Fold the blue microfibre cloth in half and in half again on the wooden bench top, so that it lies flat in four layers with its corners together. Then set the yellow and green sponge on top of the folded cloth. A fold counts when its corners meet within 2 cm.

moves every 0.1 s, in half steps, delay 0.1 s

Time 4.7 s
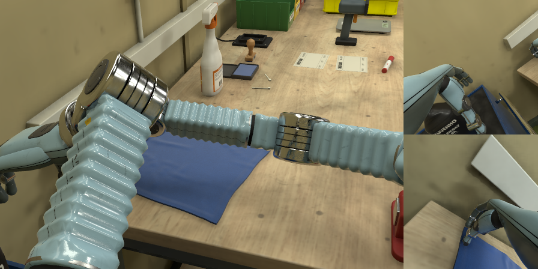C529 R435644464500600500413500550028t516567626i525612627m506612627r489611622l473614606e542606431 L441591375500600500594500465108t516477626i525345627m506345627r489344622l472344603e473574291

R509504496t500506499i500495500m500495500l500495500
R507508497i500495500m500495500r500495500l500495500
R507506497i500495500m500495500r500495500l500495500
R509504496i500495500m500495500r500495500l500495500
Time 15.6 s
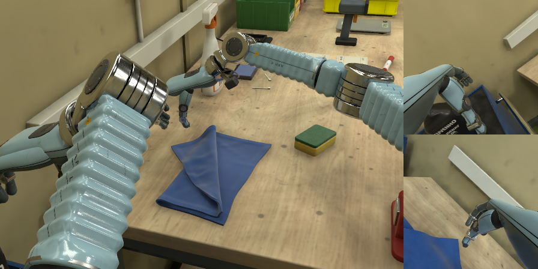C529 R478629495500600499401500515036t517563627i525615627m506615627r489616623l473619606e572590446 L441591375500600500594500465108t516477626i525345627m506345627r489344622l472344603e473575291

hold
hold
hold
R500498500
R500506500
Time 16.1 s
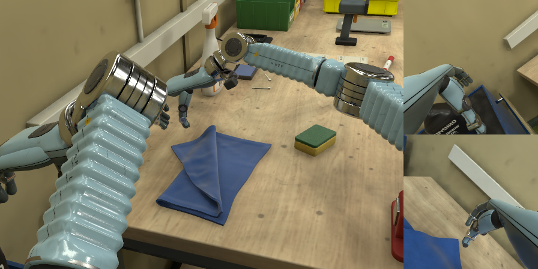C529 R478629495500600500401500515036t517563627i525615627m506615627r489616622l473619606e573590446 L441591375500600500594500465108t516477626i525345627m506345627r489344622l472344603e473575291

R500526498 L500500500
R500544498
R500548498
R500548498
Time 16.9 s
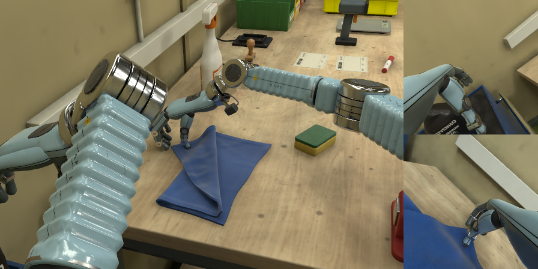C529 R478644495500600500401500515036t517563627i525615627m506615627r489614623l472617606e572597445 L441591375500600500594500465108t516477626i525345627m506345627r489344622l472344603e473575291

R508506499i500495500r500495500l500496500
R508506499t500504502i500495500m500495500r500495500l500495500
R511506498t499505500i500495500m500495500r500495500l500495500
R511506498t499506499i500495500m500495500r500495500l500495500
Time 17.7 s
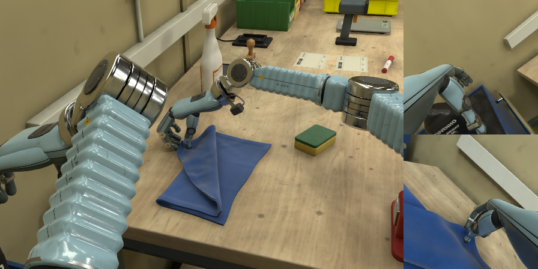C529 R482644494500600500401500515012t516573627i525601627m506602628r489601623l472604606e577596445 L441591375500600500594500465108t516477626i525345627m506345627r489344622l472344603e473575291

Ri500495500m500495500r500495500l500495500
R508498499500498500500i500495500m500495500r500495500l500495500
R520472500500494500500i500495500m500495500r500495500l500495500
R539446499500490500500i500495500m500495500r500495500l500495500
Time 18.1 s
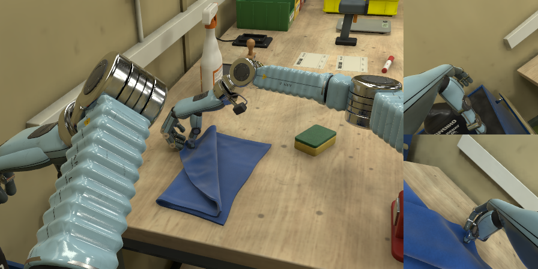C529 R484642494500600500401500513009t516570628i525595627m506596628r489595623l472597606e580595446 L440592375500600500594500465108t516477626i525345627m506345627r489344622l472344603e473575291

R560432497500488500500i500495500m500495500r500495500l500496500 L503498496
R576438495500488500500i500496500m500495500
R588452496498488500500t501514496i499497499m500499499
R596470495498486500500t501521494i498495497m500499498 L500500500
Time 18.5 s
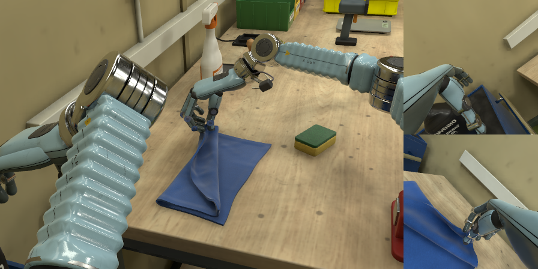C529 R498630494500600501400500506005t516569628i525590627m506591628r489590623l472593606e589588446 L441591375500600500594500465108t516477626i525345627m506345627r489344622l472344603e473575291

R600490496498486500500t502525491i497492496m500497497e569474490
R598510495498488500500i497490496e563482487 Le500500500
R592532494498486498500e553496487 Le500500502
R574538495498488498500
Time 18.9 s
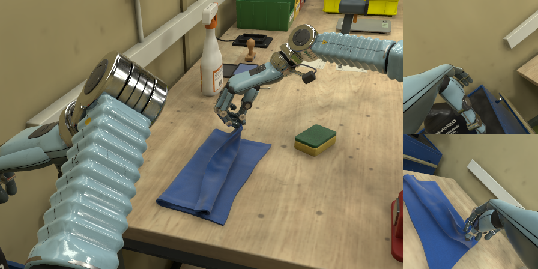C529 R521631493499600501400500495000t516578625i524592627m507594626r489590623l472593606e608581443 L441592375500600500594500465108t516477626i525345627m506345627r489344622l472344603e473575291

R539522497t502518494 L500498500
hold
R501498496500498498500
hold
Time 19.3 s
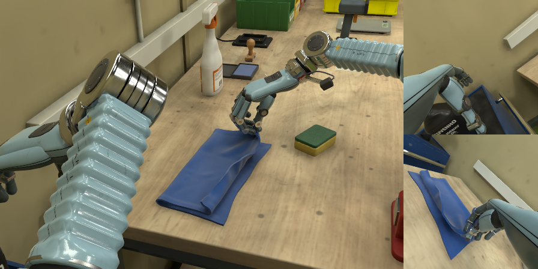C529 R526634492500600500400500492000t516578625i524592627m507594626r489590623l472593606e610582442 L441591375500600500594500465108t516477626i525345627m506345627r489344622l472344603e473575291

hold
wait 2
R500500498
R500502498
hold
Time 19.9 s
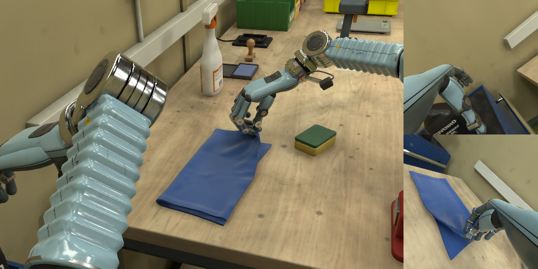C529 R526634492500600500400500491000t516578625i524592627m507594626r489590623l472593606e610582443 L441591375500600500594500465108t516477626i525345627m506345627r489344622l472344603e473575291

R500500500
hold
hold
R502512498
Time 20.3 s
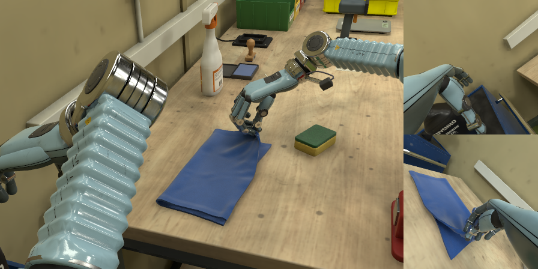C529 R526634492500600500400500492000t516578625i524592627m507594626r489590623l472593606e610582443 L441591375500600500594500465108t516477626i525345627m506345627r489344622l472344603e473575291

R505524497
R506528499
R506526499t502516496
R506514499t501511497i499495498m499499500r500505500l500504500
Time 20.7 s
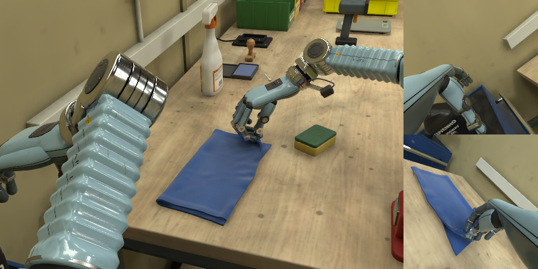C529 R527639492500600500400500492000t516578625i524592627m507594626r489590623l472593606e610585442 L441591375500600500594500465108t516477626i525345627m506345627r489344622l472344603e473575291

R513502498t501502500i501506500m500507501r500511500l499510501
R527498499t501494501i501513500m500513501r500514500l501513501
R541498499t501495500i501514500m500512500r500513500l501511500
R547496500t500492500i500510500m500508500l501508499
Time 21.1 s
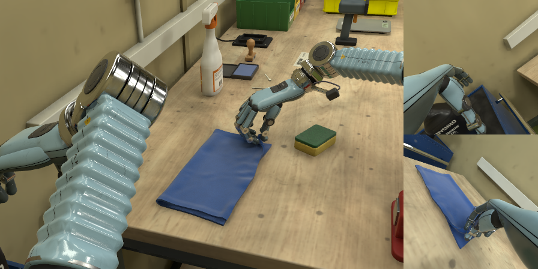C529 R531640492500600500400500492010t516576626i525602627m507603627r489602623l472605607e613585442 L441591375500600500594500465108t516477626i525345627m506345627r489344622l472344603e473575291

R545488500t500496502i500508500m500507500r500509500l500509499
R531466499t500491502i500508500m500508500r500509500l500510499
R513446494498496500500t500491500l500508500
R485444471500486498500t500494499
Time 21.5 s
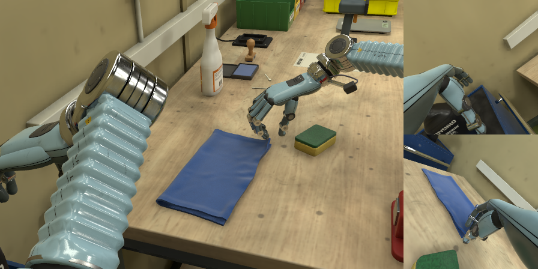C529 R540635492500600500400500491028t517569628i525613627m507613627r489614623l472616606e619582439 L441591375500600500594500465108t516477626i525345627m506345627r489344622l472344603e473575291

R459456448500476498500t500498500
R444474437500470498500t500498499
R441488432500466498500t500500498
R441498431500466498500e459496515
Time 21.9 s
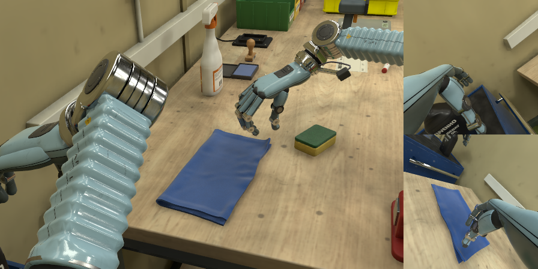C529 R530627481501600501404501472036t516562628i525615627m507615627r489615623l472619606e615576440 L441591375500600500594500465108t516477626i525345627m506345627r489344622l472344603e473575291

R439504430500466500500
R439506430500466500500
R439506430500466500500 L500500498
R439506430500466500500
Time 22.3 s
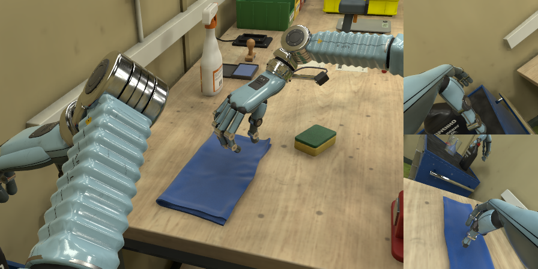C529 R517628466502600502415503448036t516563627i525615627m507615627r489615623l472619606e606577443 L441591375500600500594500465108t516477626i525345627m506345627r489344622l472344603e473575291

R439506430500466500500
R439506430502466500500
R439504430502466500500 L500500500
R441504431500466500500
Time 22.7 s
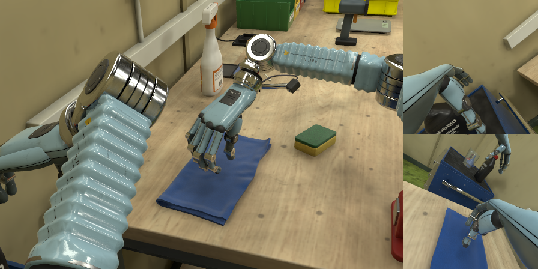C529 R504630450502600504432504427036t516563627i525615627m507615627r489615623l472619606e592587446 L441591375500600500594500465108t516477626i525345627m506345627r489344622l472344603e473575291

R441506431500466500500
R439506430500466500500
R445504435500470498500
R467502459500482500500
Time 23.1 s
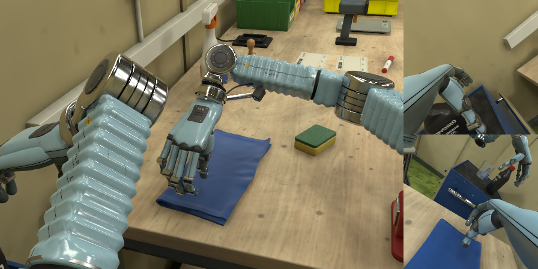C529 R490631435502600504454505412036t516563627i525615627m507615627r489615623l472619606e573593445 L441591375500600500594500465108t516477626i525345627m506345627r489344622l472344603e473575291

R490500486
hold
L502498500
R500500500500500500500
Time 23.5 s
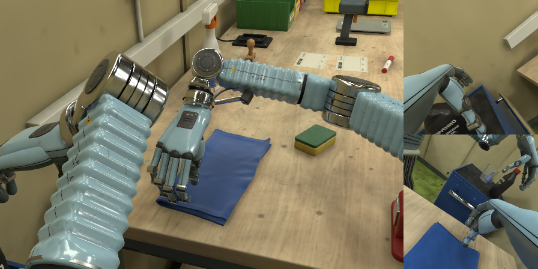C529 R487632432502600505458505409036t516563627i525615627m507615627r489615623l472619606e567595444 L441591375500600500594500465108t516477626i525345627m506345627r489344622l472344603e473575291

hold
R502516502
R505546505
R505562505
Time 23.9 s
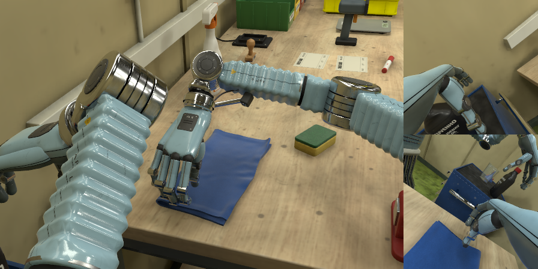C529 R488634432502600505458505409036t516563627i525615627m507615627r489616623l472619606e567595444 L441591375500600500594500465108t516477626i525345627m506345627r489344622l472344603e473575291

R502556502
R502538500t500502500i500499500r500497500l500496500
R504516503t500506500i499496500m500498500r500494500l500494500
R505510507t500505499i500495500m500495500r500495500l500495500
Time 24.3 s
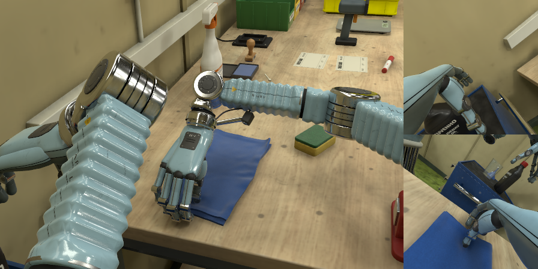C529 R488644433502600505458505409035t516563627i525615627m507615627r489614623l472617606e568600443 L441591375500600500594500465108t516477626i525345627m506345627r489344622l472344603e473575291

R504510509i500495500r500496500l500496500
R505508507t500504501i500495500m500495500r500495500l500495500
R505508507t500504500i500495500m500495500l500495500
R504508509t500506500i500495500m500495500r500495500l500495500
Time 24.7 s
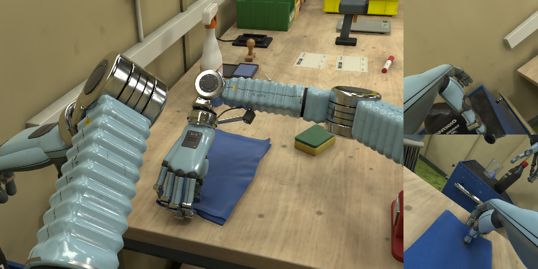C529 R489644434502600505458505409023t516569627i525608627m507609627r489607623l472610606e568600443 L441591375500600500594500465108t516477626i525345627m506345627r489344622l472344603e473575291

R504510509t500504499i500495500m500495500r500495500l500495500
R505510507i500495500m500495500r500495500l500495500
R505508507t500497502i500495500m500495500r500495500l500495500
R505510507t500495501i500495500m500495500r500495500l500495500
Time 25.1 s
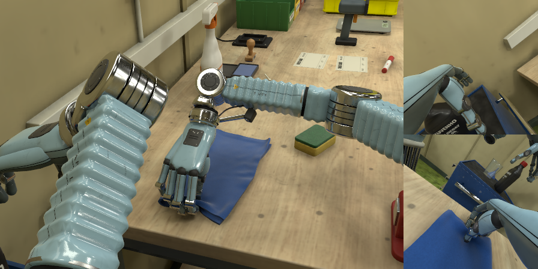C529 R490644436502600505458505409012t516574627i525603627m507603627r489602623l472604606e568599443 L441591375500600500594500465108t516477626i525345627m506345627r489344622l472344603e473575291

Ri500495500m500495500r500495500l500495500
R504498509498504502500i500495500m500495500r500495500l500495500
R511474518495510507500i500495500m500495500r500495500l500494500
R517448529496514511500i500495500m500495500r500495500l501495500e541486509
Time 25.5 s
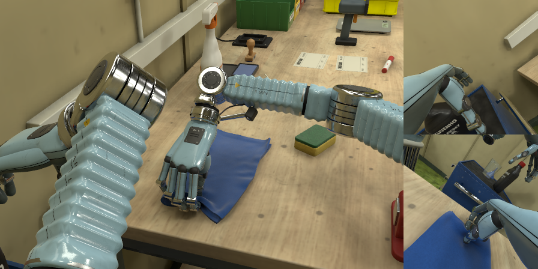C529 R490643437501600504456504410010t516570628i525597627m507597627r489595623l472597606e569599444 L440591375500600500594500465108t516477626i525345627m506345627r489344622l472344603e473575291

R523432541500518510500i500494500m500495500r500496500
R527432552503520509500i500495500m500495500
R531440563504520509500t501510498i499498500m500499500
R534452569505518507500t501519495i498496498m500499499
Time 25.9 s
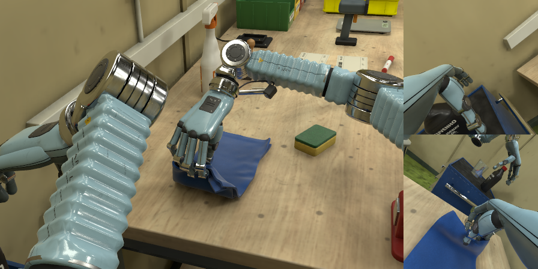C529 R496627450492600506442500419005t516570628i525591628m507592627r489591623l473593606e582591446 L441591375500600500594500465108t516477626i525345627m506345627r489344622l472344603e473575291

R537462576505518507500t502523492i498493496m499497498
R539474578507520507500t502521492i498490496
R540486580507520507500m499495498
R542500583507518507500
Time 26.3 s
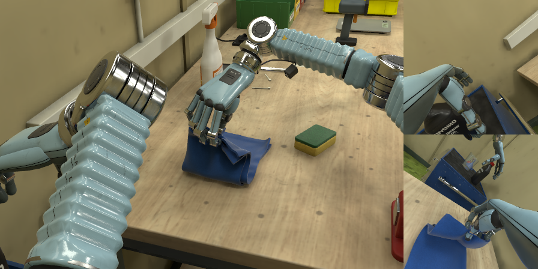C529 R503621465488599510432500427000t515579625i526592627m506594627r489591623l473593606e587587446 L441591375500600500594500465108t516477626i525345627m506345627r489344622l472344603e473575291

R540516582509520506500
R537530578509522506500
R536546571509522506500
R525542551508516503500
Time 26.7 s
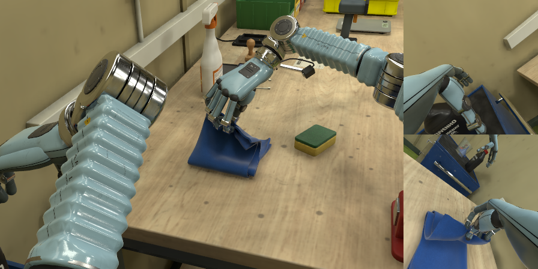C529 R512626484485597518421499439000t515579624i526592627m506594627r489591623l473593606e592586446 L441591375500600500594500465108t516477626i525345627m506345627r489344622l472344603e473575291

R510520522
R501502504
hold
hold
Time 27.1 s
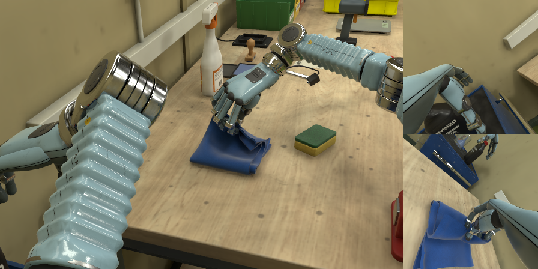C529 R514630489485597521418500442000t515579624i526592627m506594627r489591623l473593606e593588446 L441591375500600500594500465108t516477626i525345627m506345627r489344622l472344603e473575291

R500500498
R504508503
R508522514
R510534522
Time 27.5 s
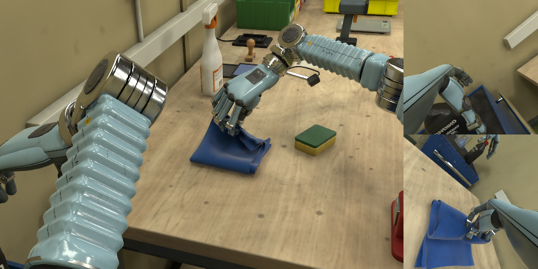C529 R515631490485597521418500442000t515579624i526592627m506594627r489591623l473593606e593589446 L441591375500600500594500465108t516477626i525345627m506345627r489344622l472344603e473575291

R510538524
R509528518t503514496i497492497m500496498r500501500l499501500
R506510509t502504500i499502499m501503499r500508500l499508500
R508496510502506500500t502499502i500514500m501514500r500519500l499514501
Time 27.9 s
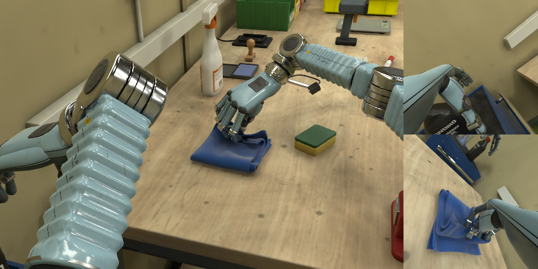C529 R517638494485597520418499442000t515580624i526592627m506594627r489591623l472594607e587592446 L441591375500600500594500465108t516477626i525345627m506345627r489344622l472344603e473575291

R515490519502516500500t501486502i501519501m500517501r500516500l500518500
R524486527500524498500t501483502i499518500m500516500r500512500l500513500
R529482532500530500500t500485501i498511500m500509500r500509500l501511499
R527474531500534500500t500490501i499509500m500508500r500511500l501511499
